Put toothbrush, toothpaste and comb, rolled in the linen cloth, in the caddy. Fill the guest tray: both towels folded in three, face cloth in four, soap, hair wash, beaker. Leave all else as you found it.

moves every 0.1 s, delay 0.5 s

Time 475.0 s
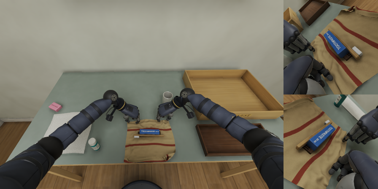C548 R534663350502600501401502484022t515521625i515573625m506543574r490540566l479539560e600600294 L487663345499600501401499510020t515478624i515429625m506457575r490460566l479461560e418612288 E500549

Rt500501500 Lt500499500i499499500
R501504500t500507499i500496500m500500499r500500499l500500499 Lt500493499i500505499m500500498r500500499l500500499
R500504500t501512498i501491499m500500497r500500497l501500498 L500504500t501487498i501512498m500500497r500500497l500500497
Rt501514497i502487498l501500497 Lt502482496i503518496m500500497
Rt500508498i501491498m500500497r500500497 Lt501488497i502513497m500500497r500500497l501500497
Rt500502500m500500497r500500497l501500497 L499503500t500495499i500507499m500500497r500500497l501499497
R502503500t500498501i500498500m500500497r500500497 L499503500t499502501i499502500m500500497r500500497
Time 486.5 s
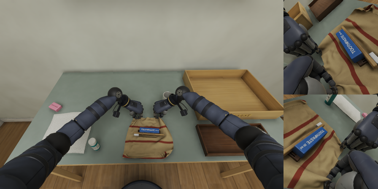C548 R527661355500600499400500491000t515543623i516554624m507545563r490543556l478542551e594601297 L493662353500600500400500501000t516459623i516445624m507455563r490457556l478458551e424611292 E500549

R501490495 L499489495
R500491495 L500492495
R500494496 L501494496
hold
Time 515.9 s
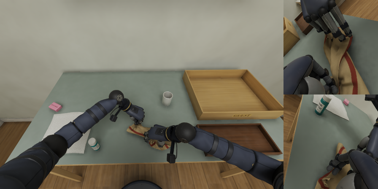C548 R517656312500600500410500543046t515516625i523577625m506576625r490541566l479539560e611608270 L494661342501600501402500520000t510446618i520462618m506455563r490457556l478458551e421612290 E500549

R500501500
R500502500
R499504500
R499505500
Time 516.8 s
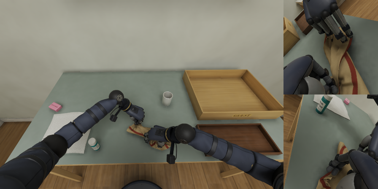C548 R517657312500600500410500543042t515519625i523575625m507576625r490541566l479539560e611608269 L494661342501600501402500520000t510446618i520462618m506455563r490457556l478458551e421612290 E500549

R500505500
hold
hold
hold
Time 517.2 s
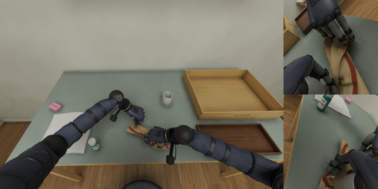C548 R517661312500600500410500543042t515519625i523575625m507576625r490541566l479539560e610609268 L494661342501600501402500520000t510446618i520462618m506455563r490457556l478458551e421612290 E500549

Rt500504500i500499500m500499500
Rt501510498i500496499m499496499r500500498l500500498
Rt501516497i500493499m499493499r500500497
Ri500493499l501500497
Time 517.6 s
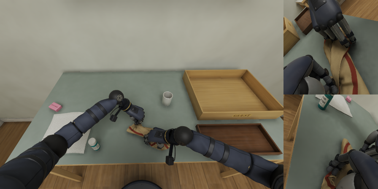C548 R517662313500600500410500543042t515519625i523575625m507576625r490541566l479539560e610609268 L494661342501600501402500520000t510446618i520462618m506455563r490457556l478458551e421612290 E500549

Rt501513497i499493499m500493498r500500497
Rt500506499m500495499r500500497l501500497
Rt500504500i500496500m500496500r500500497
Rt499499501r500500497l500500498
Rt500501500i500498500m500498500r500500497l500500498
Rt500499500m500498500l500500498
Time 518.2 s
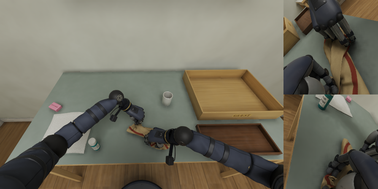C548 R517662312500600500410500543020t516534622i523568624m506569624r490540564l479539557e610609268 L494661342501600501402500520000t510446618i520462618m506455563r490457556l478458551e421612290 E500549

Rt500501500i500498500m500498500r500501497l500501498
hold
Rt501507498i500496499m500496499
Rt501513495i499493498m500493497r499502499l500501500
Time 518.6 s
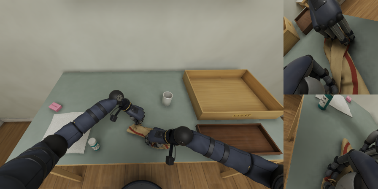C548 R517662312500600500410500543011t516538622i523563624m506564624r490540560l479539554e610609268 L494661342501600501402500520000t510446618i520462618m506455563r490457556l478458551e421612290 E500549

Rt501514494i499492498m500492497
Rt501511496i499493499m500493498l500501499
hold
Rt501511496i499493498m500494498
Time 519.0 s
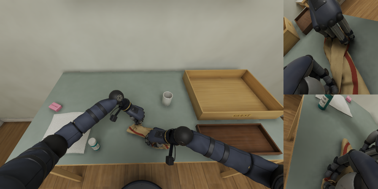C548 R517662312500600500410500543007t516540621i523561624m506562624r490541557l479540552e610609268 L494661342501600501402500520000t510446618i520462618m506455563r490457556l478458551e421612290 E500549

Rt501512495i499491497m500493498
Rt501513495
Ri499490497m499492497
hold
Rt501514493i499490496m499491496
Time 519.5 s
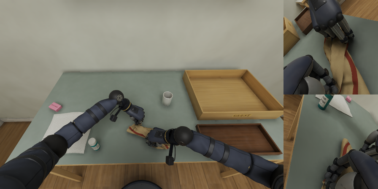C548 R517662312500600500410500543000t517546620i522558624m506557623r490543556l478541551e610609268 L494661342501600501402500520000t510446618i520462618m506455563r490457556l478458551e421612290 E500549

hold
Rt501513494
hold
hold
Rm500491496
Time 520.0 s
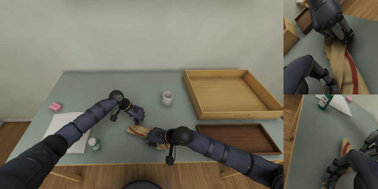C548 R517662312500600500410500543000t516548620i523553623m505556623r490543556l478541551e610609268 L494661342501600501402500520000t510446618i520462618m506455563r490457556l478458551e421612290 E500549

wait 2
R501498500 L500499499
R501495500 L501498499
R502493501 L501498500
R503491501 L501496500
R504490500 L500495499
R504489500 L500494498
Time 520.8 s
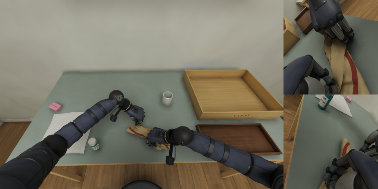C548 R517662312500600500410500543000t516548620i524554623m505556624r490543556l478541551e610609268 L494661342501600501402501520000t510446618i520462618m506455563r490457556l478458551e421612290 E500549

R505489500 L499494497
R505490501 L499494497t505512506i497486507m500502511r500502510l501503509
R505492501 L499494497t505510506i497487507
R504494501 L499495497i497490506
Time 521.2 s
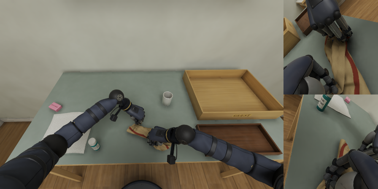C548 R518659313500600500410500543000t516548620i524554623m505556624r490543556l478541551e612608269 L494660342501600501402500520000t510446618i520462618m506455563r490457556l478458551e421611290 E500549

R503495500 L499496498i498491504
Lt508500501i499500500m500499500r500500499l500499499
R500498500 Lt507507504i499493503m500500499
Lm499500500
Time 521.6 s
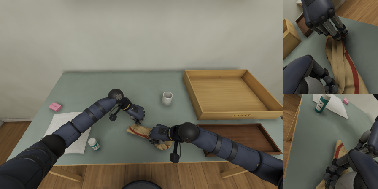C548 R520654313500600500410500543000t516548620i524554623m505556624r490543556l478541551e614605269 L494657340501600501402500520000t509449620i519458622m506457571r490460564l479461558e420611290 E500549

Lm500500501r500500501
R500500500 Ll501500501
hold
Lm500500501
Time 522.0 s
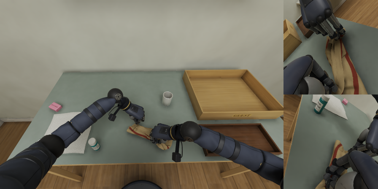C548 R521653313500600500410500543000t516548620i524554623m505556624r490543556l478541551e615605269 L494656340501600501402500520000t508450621i518457623m506456573r490459565l478461559e419611290 E500549

hold
hold
hold
hold
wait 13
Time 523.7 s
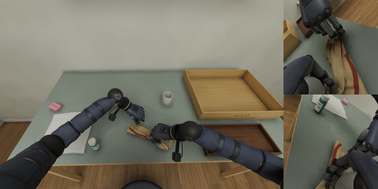C548 R521653313500600500410500543000t516548620i524554623m505556624r490543556l478541551e615604269 L494656340501600501402500520000t507452622i518455624m506456574r490459566l479461560e419611290 E500549

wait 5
R501498500 L500498500
R502496500 L499496501
R504493501 L499494501t508510502i498489502
R505491502 L499493501t507508502i498492502
R506490504 L497491502t507516502i497484502
R507490505 L496489503t507507503i498490502
R508492506 L495488504t507514503i497482503
R509494507 L494487505t507507502i499490502
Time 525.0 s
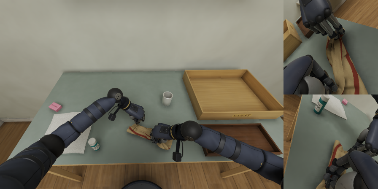C548 R522652313500600500410500543000t516548620i524554623m505556624r490543556l478541551e616603269 L494655340501600501402500520000t507452622i518455624m506456574r490459566l479461560e419610290 E500549

R511495509 L493486505t502512500i499488500
R512496510 L493487505t501502500i500498500
R510498511 L495492504t500509500i499491500
R509500511
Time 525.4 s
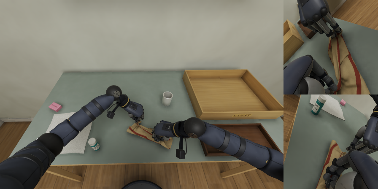C548 R525647315500600500410500543000t516548620i524554623m505556624r490543556l478541551e618600270 L492651341501600501402500520000t511461624i516447625m506456574r490459566l479461560e418609291 E500549

R508503511 L499499500
R507506512 L500499500t500502500
R505507512
R504509511
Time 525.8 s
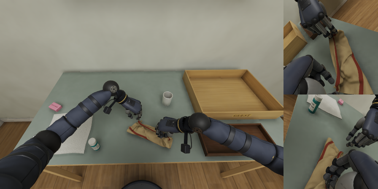C548 R529646319500600500410500543000t516548620i524554623m505556624r490543556l478541551e620597271 L489646343501600501402501520008t515470624i516437626m506456574r490459566l479461560e416607293 E500549

R504510510
R505510509
R505511508
R504513507
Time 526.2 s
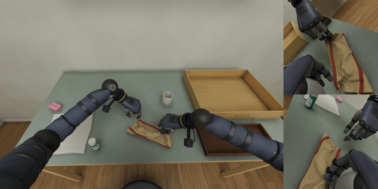C548 R532647324500600500410500543000t516548620i524554623m505556624r490543556l478541551e620596272 L489645344501600501402501520017t515476624i515431626m506456574r490459566l479461560e416607293 E500549

R503514505
R502513503
R501512502
R501510501
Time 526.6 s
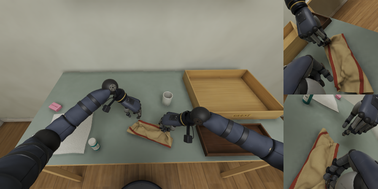C548 R534651329500600500410500543000t516548620i524554623m505556624r490543556l478541551e620597273 L489645344501600501402500520017t515476624i515431626m506456574r490459566l479461560e416607293 E500549

R501507501
R501505501
hold
hold
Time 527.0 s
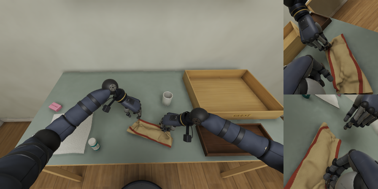C548 R535657331500600499410500543000t516548620i524554623m505556624r490543556l478541551e618599272 L489645344501600501402500520017t515476624i515431626m506456574r490459566l479461560e416607293 E500549

hold
hold
hold
hold
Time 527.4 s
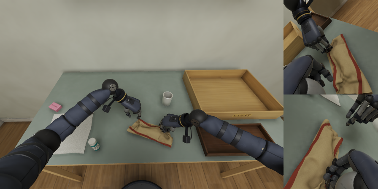C548 R536660331500600500410500543000t516548620i524554623m505556624r490543556l478541551e618600272 L489645344501600501402500520017t515476624i515431626m506456574r490459566l479461560e416607293 E500549

R500502500
R500503501
R500504501
R500503501
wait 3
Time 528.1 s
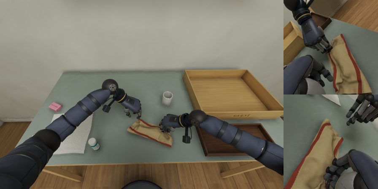C548 R536661331500600500410500543000t516548620i524554623m505556624r490543556l478541551e618600272 L489645344501600501402500520017t515476624i515431626m506456574r490459566l479461560e416607293 E500549

Ri498492497
Rt500505498i498496499m500495498r500499502l500499501
Rt499493502i500502501m501501500r500499504l501499503
Rt499485504i500506501m501504501r500499505l501498507
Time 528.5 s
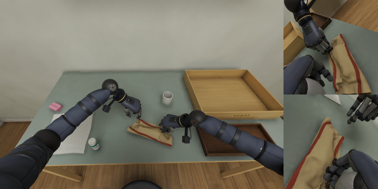C548 R536662332500600500410500543000t516548620i524554624m505556624r490543556l478541551e617600272 L489645344501600501402500520017t515476624i515431626m506456574r490459566l479461560e416607293 E500549

Rt499484504m501505501r500499504
Ri500504501
Rt500493501i500505501m500505501r500500502l500500502
Rt500493500i500507500m500507500r500500502l500500502
Ri500506500r500500502
Rm500503500r500500502
hold
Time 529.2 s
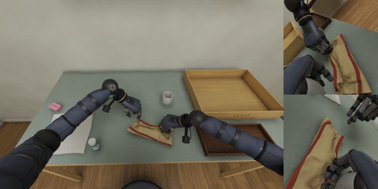C548 R536662332500600500410500543011t515534624i524560625m506560625r490541562l479539557e617600272 L489645344501600501402500520017t515476624i515431626m506456574r490459566l479461560e416607293 E500549

Rr500499501
Ri500501500r500499501
hold
hold
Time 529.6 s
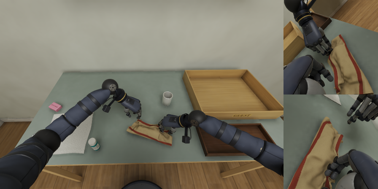C548 R536662332500600500410500543025t515527624i524566625m506567625r490541564l478539559e617600272 L489645344501600501402500520017t515476624i515431626m506456574r490459566l479461560e416607293 E500549

Ri500501500
hold
R501498500i500501501 L498499499
R502496501i500501501 L497498498
R502493503 L495498498
R501491504 L493497497e497501496
R500488504i500499499 L491496496
R500487504500501500500t500498500i500501499m500502500 L490495495
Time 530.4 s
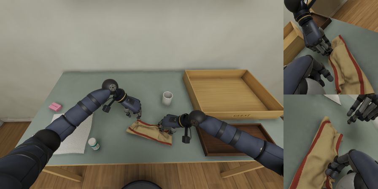C548 R536661332500600500410500543027t515526624i524567625m506567625r490540566l478539560e617600272 L489645343501600501402500520017t515476624i515431626m506456574r490459566l479461560e416607293 E500549

R500487504500505500500 L489495494
R499488503500510500500t500497500i500504500m500504500 L489494494
R497489502500514500500 L488494494
R496488502500516500500t500497500i500503500m500503500 L488494494
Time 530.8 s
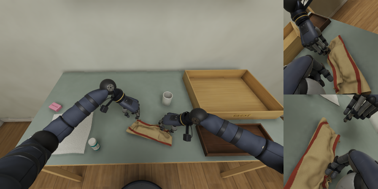C548 R536658333500600500410500543027t515526624i524568626m506567625r490540566l478539560e618599273 L486644342501600501402501520017t515476624i515431626m506456574r490459566l479461560e414607291 E500549

R494488502500516500500t500497500i500503500m500503500 L488494494
R493489503500516500500t500497500i500503500m500503500 L488494494
R492491502500516500500t500496500i500504500m500503500 L487494494
R493491502500516499500m500503500 L487494494
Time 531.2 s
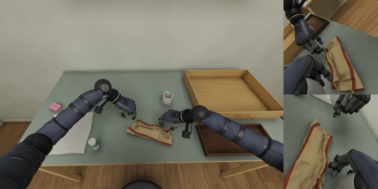C548 R536653335500600500416500555033t515523624i524571625m506571625r490540566l478539560e618599273 L481641340501600501402500520017t515476624i515431626m506456574r490459566l479461560e409606289 E500549

R493492501500516499500t500496500i500504500m500504500 L488495494
R493493501500516500500t500497500 L489496494
R493495501500516500500t500495500i500504500m500504500 L490496496
R493496500500516500500t500497500 L491497497
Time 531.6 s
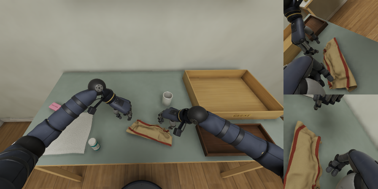C548 R533648335500600500432500574040t515520624i524575625m506574625r490540566l478539560e615603272 L476639337501600501402501520017t515476624i515431626m506456574r490459566l479461560e404605286 E500549

R494497500500516500500t500495500i500504500m500504500 L490498497
R495497500500515500500t500497500 L491498496
R494497499500515499500t500495500i500504500m500504500 L492498497
R494497499500516499500t500497500e482511505 L492498497
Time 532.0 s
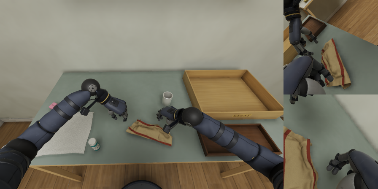C548 R530645336500600499452500588048t515516624i524579625m507579625r490540566l478539560e610608272 L471637335501600501402501520017t515476624i515431626m506456574r490459566l479461560e400604283 E500549

R494497500500516500500t500495500i500505500m500505500 L492499498
R494498500500516500500t500498500i500503500m500503500 L492499498
R494499499500516500500t501495500i500504500m500505500 L493499497
R495499499500516499500t501497500m500503500 L494499497
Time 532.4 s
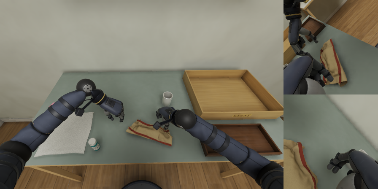C548 R528644336500600499474500597057t515511624i524583625m507583625r490540566l478539560e602614272 L467636333501600501402500520017t515476624i515431626m506456574r490459566l479461560e397603281 E500549

R495498499500516499500t500495500i500505500m500505500 L494499498
R494499499500515500500t500497500i500503500m500502500 L494499499
R495500499500514500500t500496500i500504500m500504500 L495500500
R496500499500512499500t500497500 L496500500
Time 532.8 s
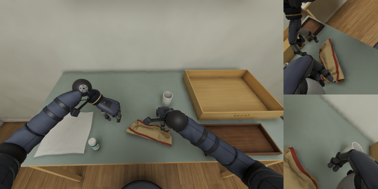C548 R525643335499600500498500600066t515507624i524587625m507588625r490540566l478539560e594619273 L464635332501600501402500520017t515476624i515431626m506456574r490459566l479461560e395602279 E500549

R497499499500509499500t500497500i500502500 L497500500
R498500500500506500500i500501500
hold
hold
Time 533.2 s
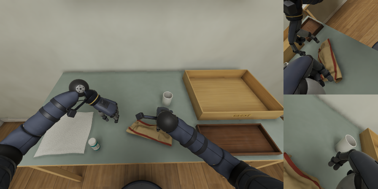C548 R523642335499600500521500598075t515502624i524592625m507592625r490540566l478539560e585622274 L462635331501600501402501520017t515476624i515431626m506456574r490459566l479461560e393601278 E500549

hold
Ri500501500
Rt500498500i499504500m499502500r500500503l501500501
Rt500494500i498507500m499506500r500499521l502496511
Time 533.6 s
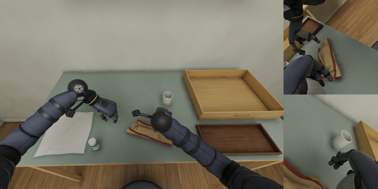C548 R522642335499600500531500595080t515499624i524594625m507594625r490540566l478539560e580624274 L461635331501600501402501520017t515476624i515431626m506456574r490459566l479461560e393601278 E500549

Rt500491499i498509499m498510500r497522548l500507535
Rt500491499m498510500r497553552l495538547
Ri499504499r497565531l492562531
Rr500541508l493555507
Rr501519498l497531493
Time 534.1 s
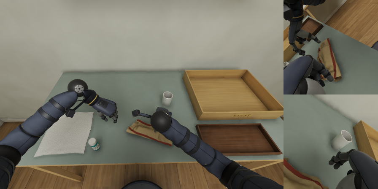C548 R522642335500600500530500595086t515496624i523598625m506596625r490538572l479538563e580624274 L461635331501600501402500520017t515476624i515431626m506456574r490459566l479461560e393601278 E500549

Rr501508498
Rl500505498
R499500499t500501501i500499501m500499500r500501500l500501500
R495502497r500499500
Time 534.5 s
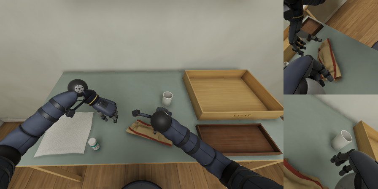C548 R522642335499600500530500595096t515488623i521605624m504606625r487599623l472592608e580624274 L461635331501600501402500520017t515476624i515431626m506456574r490459566l479461560e393601278 E500549

R490505494t500504501i500496501m500496500r500496500l500497501
R486508491500501500500l500498501
R483510489t500505501i500497500m500495500r500495500
R480513487t500505501i500500499m500495500r500495500e488504496
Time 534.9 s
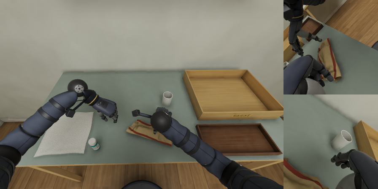C548 R522642335500600500530500595096t515488623i521606624m504606625r488607621l472604602e580624274 L461635331501600501402500520017t515476624i515431626m506456574r490459566l479461560e393601278 E500549

R482515488500501500500t500506501i500497499m500495500r500495500l501494503
R488514493t500505500m500495500r500495500
R493514497t500501500i500501499m499500500r500497500l500496502
R497513498t500504501i500505500m500498500
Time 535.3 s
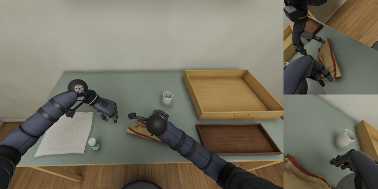C548 R516645331500600500531500595092t515492624i521597627m504602625r488602621l472602604e576625272 L461635331501600501402500520017t515476624i515431626m506456574r490459566l479461560e393601278 E500549

R499513498t500499500i500502500m500500499
R500513499t500504500i500498500m500498500
R500513500t500505500i500495500m500498500
R500511500
